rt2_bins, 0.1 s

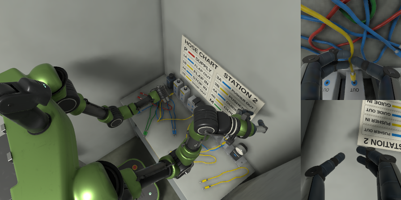R 644 -296 608, 82 0 -57, -15 97 -21, 24, tips 0 -21 145, 12 20 147, -12 20 147. L 629 270 35, 25 -5 -97, 18 98 0, 0, tips 0 8 130, 12 -8 131, -12 -9 130. Base. Camera 212 -380 1277, 22 48 -85, 83 -54 -10

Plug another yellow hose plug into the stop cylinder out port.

0 128 128 128 128 128 128 207 128 128 128 128 128 128 128 128 128 130 128 128 128 128 128 255 128 128 128 128 128 128 128 128 128 128 128 128
